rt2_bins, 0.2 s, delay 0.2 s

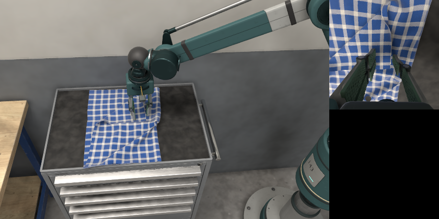R 939 -248 30, 0 0 -100, -100 -5 0, 51. Camera 963 621 1014, -10 -66 -74, -99 11 4

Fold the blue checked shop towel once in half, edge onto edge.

0 132 128 128 128 128 128 217
